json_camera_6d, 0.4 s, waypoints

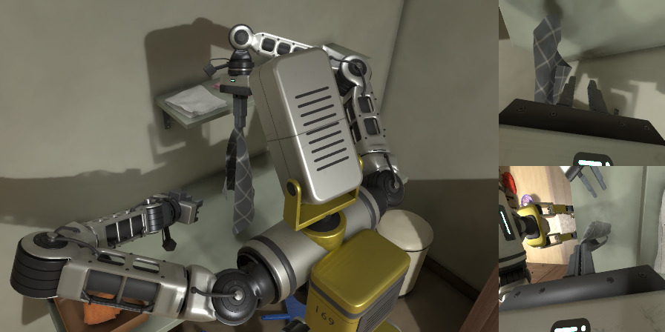R -24 -112 1042, -1 96 27, -67 -21 72, 2. L -150 96 1095, 34 -10 93, -92 -23 31, 24. Base. Camera 917, 0 -80 -60
{"right": {"position": [-0.024, -0.112, 1.042], "rotation": [-0.746, 0.170, -0.644, -0.666, -0.211, 0.716], "gripper": 0.002}, "left": {"position": [-0.150, 0.096, 1.095], "rotation": [-0.182, 0.969, 0.167, -0.921, -0.228, 0.315], "gripper": 0.024}, "base": [0.000, 0.000, 0.000]}

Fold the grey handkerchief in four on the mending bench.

{"right": {"position": [-0.024, -0.112, 1.042], "rotation": [-0.746, 0.169, -0.644, -0.666, -0.211, 0.716], "gripper": 0.005}, "left": {"position": [-0.127, 0.099, 1.101], "rotation": [-0.089, 0.994, 0.066, -0.986, -0.098, 0.136], "gripper": 0.021}, "base": [0.000, 0.000, 0.000]}
